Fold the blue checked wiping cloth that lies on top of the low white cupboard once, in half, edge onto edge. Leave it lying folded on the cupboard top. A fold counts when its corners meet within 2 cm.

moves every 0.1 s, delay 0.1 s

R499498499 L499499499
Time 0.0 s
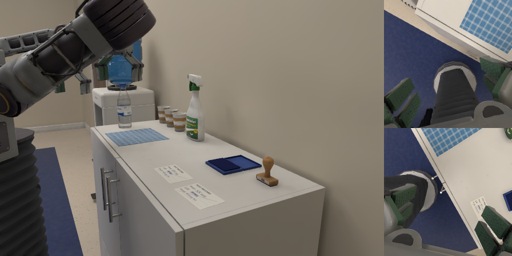C514 R440524493499600500596501470112e465483397 L378542553500600499596500471112e279503550

R499497499 L499497499
R498494499e500494502 L498493499e501495500
R498488499e500488502 L498488499e501490500
R498483499e500482502 L498483500e501484500
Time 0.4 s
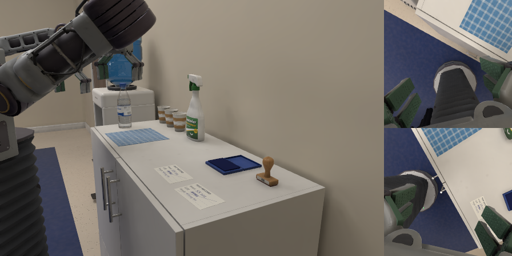C514 R440522493499600500596501470112e465483397 L378540552500600499596500471112e279502550

R499479499e500480502 L499479499e502482500
R499475499e500478502 L499474499e502479500
R499474499e500477502 L499474499e502479500
R499476499e500477502 L499476500e502479500
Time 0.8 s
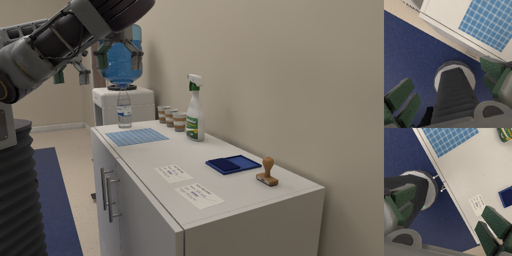C514 R440514493499600500596501470112e465475397 L378532552500600499596500471112e279494550

R498477499e500477502 L498477499e502480500
R498477499e500478502 L498478499e501480500
R498478499e500479502 L499479499e501480500
R499481499e500480502 L499481499e502482500
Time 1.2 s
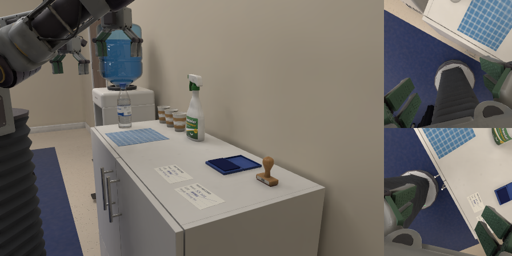C514 R440504493499600500596501470112e465465397 L378522552500600499596500471112e279485550

R499479499e500479502 L499479499e502482500
R499478499e500479502 L498479500e501481500
R498479499e500479502 L498479499e501481500
R498481499e501480502 L498481499e502482500
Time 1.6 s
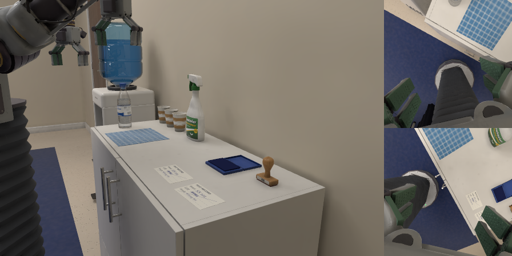C514 R440496494499600500596501470112e465457397 L378514553500600499596500471112e279476550

R499479499e501479502 L499479499e502481500
R499478499e500478502 L499478499e502480500
R499477499e500478502 L499477499e502479500
R498478498e500478502 L498478499e502480500
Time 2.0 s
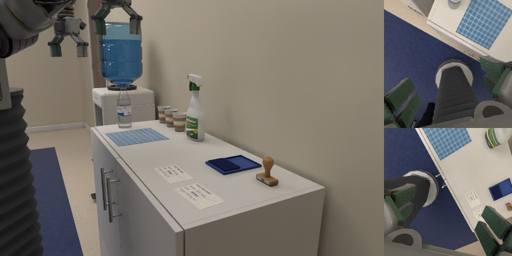C514 R440486494499600500596501470112e465448397 L378504553500600499596500471112e279468550

R498477498e500478502 L498478499e502480500
R498479499e500479502 L498479499e501481500
R498480499e500479502 L498480499e502481500
R499479499e500479502 L499479499e502481500
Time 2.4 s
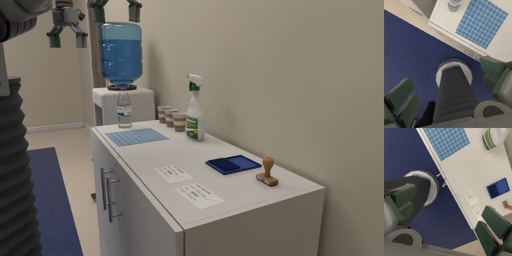C514 R440478493499600500596501470112e465439397 L378495552500600499596500471112e279459550

R499479499e501479502 L499479499e502481500
R498481499e501479502 L498481499e501481501
R498486499e502482502 L498486499e501484501
R498492499e501489502 L498492499
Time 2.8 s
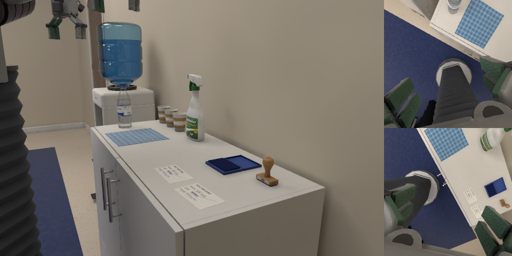C514 R440470493499600500596501470112e465431397 L378488552500600499596500471112e279450550

hold
hold
hold
hold
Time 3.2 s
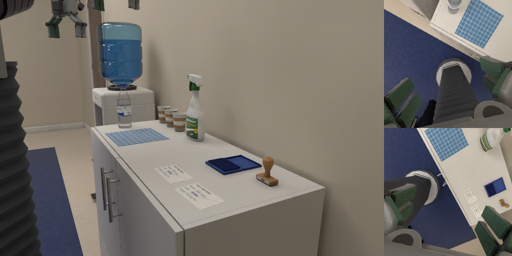C514 R440469494499600500596501470112e465428397 L378487552500600499596500471112e279448550

hold
R496508504500497500460 L503506501500497500460
R494520511500494500460 L509516503500494500460
R493532518500492499460 L515526505500492500460
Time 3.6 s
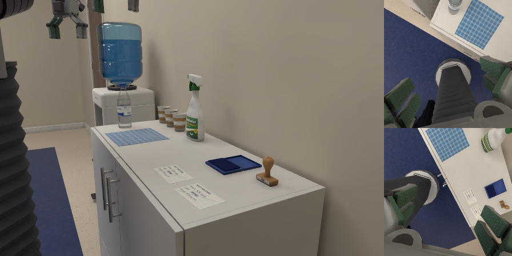C514 R439472495499600500596501473104e466428398 L379489553500600499596500474109e279449550

R492540522500490499460 L518533507500490499460
R491544522500489500460e504494526 L517536507501489499460
R490545521501488500464e503494527 L516537505501489499460
R490545519502488500500e503495529 L515536504501489499470
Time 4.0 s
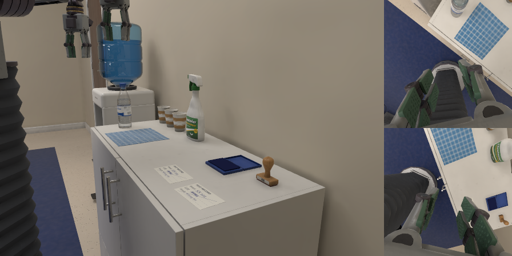C514 R437487503499600498599501485045e468426408 L386502556500600499599500486050e286454550

R491543518502489500500 L515535504500489499500
R492543517501489500500 L514535504500489500500
R492545517501489500500 L514537504501489500500
R493546517501488500500 L514538505501489499500
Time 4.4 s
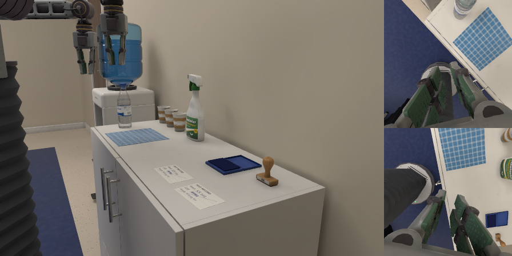C514 R433510512499600498600501504020e469424421 L394520558499600499600501505020e293461550

R493546517501488500500 L513538505501489499500
R492546516502489500500 L512538504500489499500
R493547515502489500500 L512538504501489499500
R493548514501488500500 L511539504501488499500
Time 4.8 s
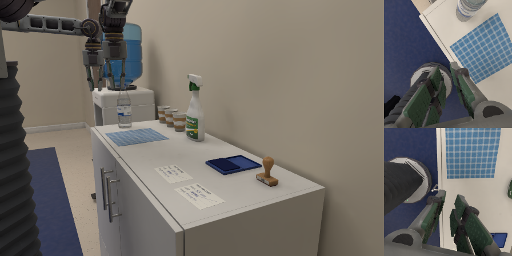C514 R431531520500600499598500521020e468424437 L401538560500600499598501521020e300469547

R493548514501488500500 L511539503501488499500
R494549513501488500500 L510540503500488499500
R495548513502488500500 L509539503500489499500
R495543510502490500500 L507535503501490499500
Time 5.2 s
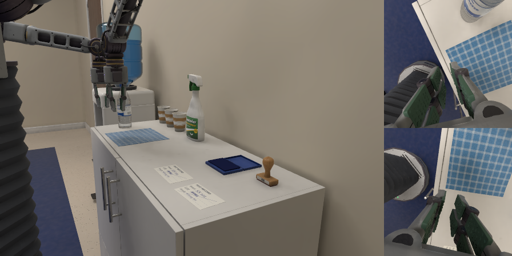C514 R429553526500600498593501538020e466430456 L406556562500600499592501538020e307478544

R495536508501491500500 L506529501501492499500
R497527506501493500500 L503522500501494500500
R498518503501495500500 L501515500501495500500
R499508501 L500507499
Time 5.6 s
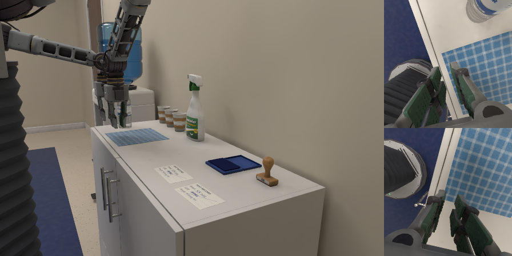C514 R428568529500600499588501548020e464437468 L409568563499600500588501548020e313485540

L499501499
hold
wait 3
R498498499
R498497499 L497496499
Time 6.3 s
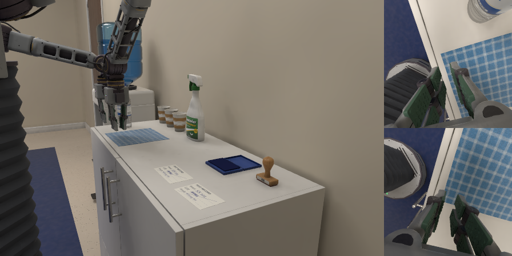C514 R428570529500600500587500549020e464438470 L409570563500600500587500549020e313486539

hold
R498497499 L498497499
hold
R499498499
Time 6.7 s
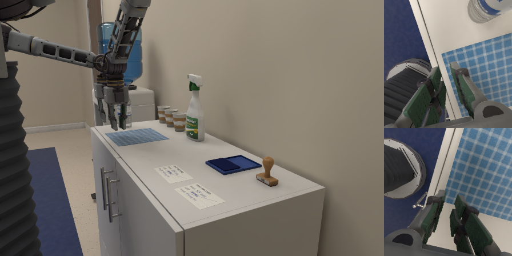C514 R427569529500600500587500549020e463438470 L409569563500600500587500549020e313486539

R499502499 L499502498
R498514499 L500514498
R497525498501501499500 L500526497
R497529498 L500530497
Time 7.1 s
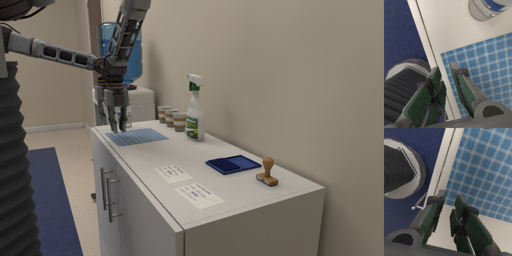C514 R427573529500600500587500549020e463439471 L409573562500600500587500549020e314487538

R498525499 L500525498500501499500
R498518499 L499518499
R499511499 L499511498
R499505499 L498505498
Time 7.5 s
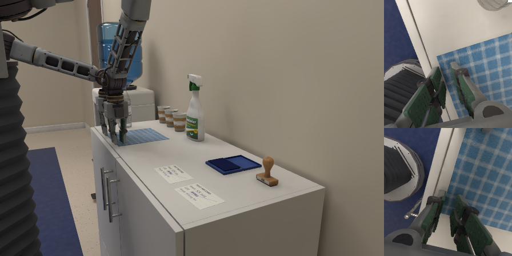C514 R427583529501600500587499548020e461445478 L410583562500600500587500549020e317493534

R499502499 L498502499
R498501500 L498502499
hold
R499501499
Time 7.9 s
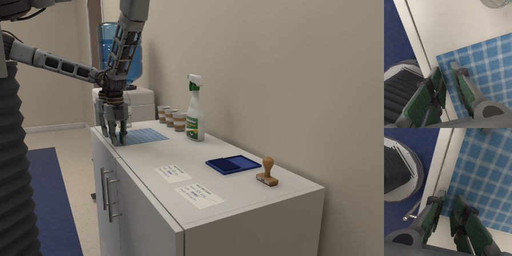C514 R427585529501600501588499548020e459445480 L410585562501600500587499549020e317494534

hold
hold
R499501499500500501490 L498502499500500501490
R499501499500500501490 L498502499500500501490
R500501499500500500487 L497502499500500500491
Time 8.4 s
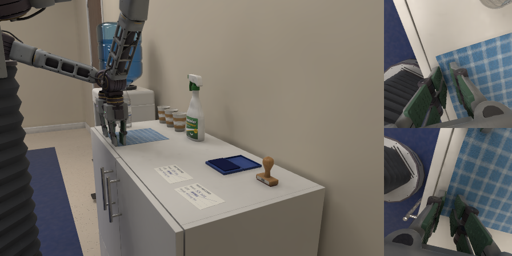C514 R427585529501600501588499548015e459445480 L410585562501600500587499549012e318494533

L497501498499500500495
hold
hold
R499501498 L498501498
L498502499
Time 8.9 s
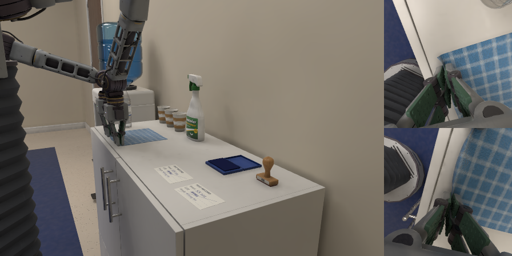C514 R427585529501600500588499548003e459445480 L410585562501600500587499549003e318494533

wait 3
R499501498
hold
hold
L498501498
hold
hold
L498502499
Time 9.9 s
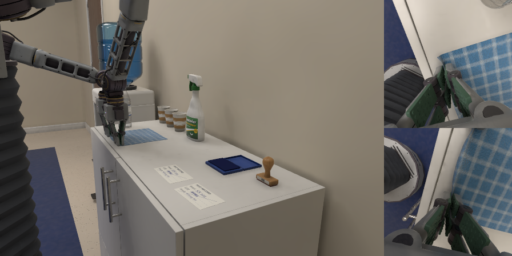C514 R427585529501600501588499548003e459445480 L410585562501600500587500549003e318494533

hold
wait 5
L498501498
hold
L498502499
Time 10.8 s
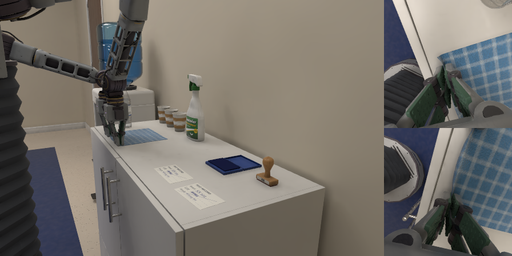C514 R427585529501600501588499548003e459445480 L410585562501600500587500549003e318494533

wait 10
L498501498
hold
L498502499
hold
hold
hold
hold
hold
hold
hold
hold
hold
L498501498
hold
hold
R496494497e495493503 L495493497501500500500
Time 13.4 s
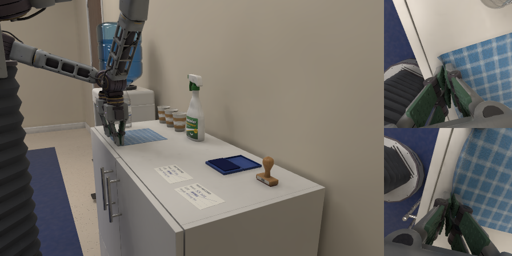C514 R427585529501600500588499548003e459445480 L410585562501600500587500549003e318494533

R493486495e502494495 L492485495502500499500
R489476494501500499500e512496483 L488475494502500497500
R488469492501500498500e512494481 L487469492502500495500
R488466492502500497500e507488484 L488465492503500494500
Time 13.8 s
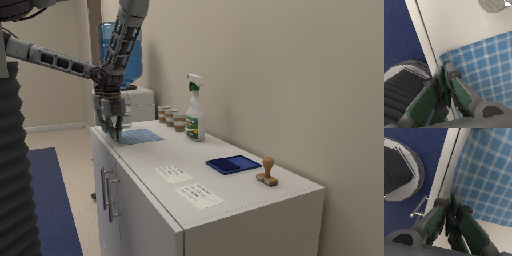C514 R424579527502600501587498548003e460442477 L407579560504600503587496549003e311491539

R490463495502500496500e508489482 L490462494504500493500
R499464500502500495500e508492482 L498464499504500492500
R509468505502500495500 L508467504504500492500
R518478510502500496500 L518477510504500493500
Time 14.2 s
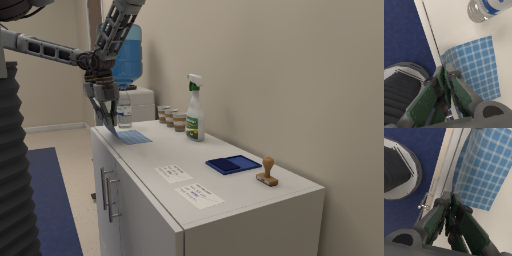C514 R422564526508600505587491548003e464437468 L405564559515598509586483548003e298483547

R524490513501500497500 L523490513503500494500
R523498512501500497500 L522498512502500495500
R517501510 L517500509502500497500
R508500505 L508500505
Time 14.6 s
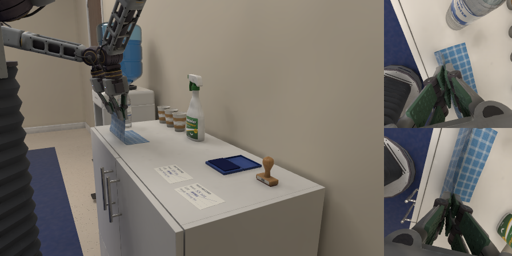C514 R432560532512599507587486548003e465435464 L414560564522597512584474547003e302482545

hold
R498498499
hold
hold
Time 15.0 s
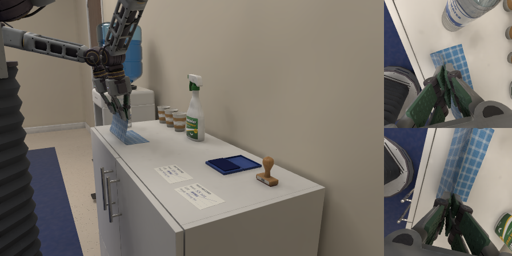C514 R434561533512599507586486548003e465435465 L416560565523596513584474547003e304482544

hold
hold
L499499499
L499499499
hold
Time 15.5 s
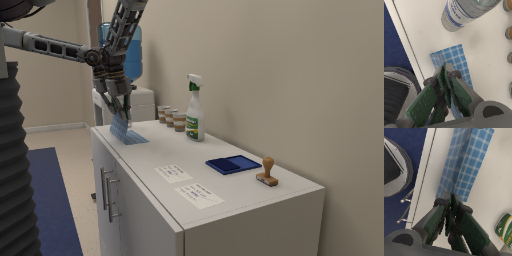C514 R434561533512599507586486548003e465435465 L416561565523596513584474547003e304482544

hold
hold
R505501503501500499500 L505502503501501499500
R511506507501500498500 L511506507
R516514509501500498500 L517513510500500499500
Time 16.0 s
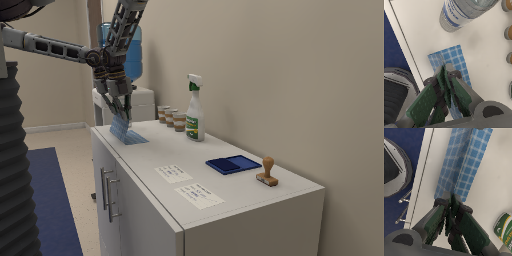C514 R434561533513599507586485548003e465435465 L417561566523596514584473546003e305483544

R519520511501500498500 L519519512500500498500
R518524511501500498500 L518524511501500498500
R515525510502500498500 L516525510
R512525508 L513524508
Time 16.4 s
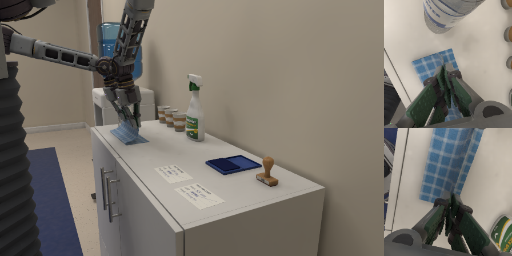C514 R443571538516598508586482548003e464440470 L426571571525596513584472546003e316488537

R509523505501500499500 L509522505501500498500
R505517503e489506519 L505517503
R502512501501500499500e485498520 L501512501
R500505501e489499514 L499505499
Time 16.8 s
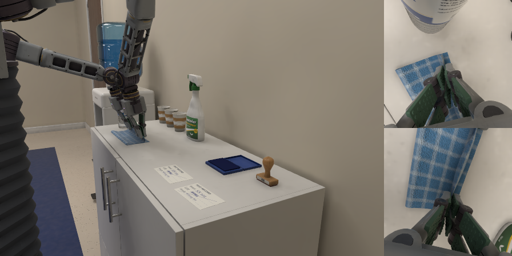C514 R447581541517598509586481548003e462445476 L431581574526596514584470546003e326494527

hold
L497498498501500500500
hold
hold
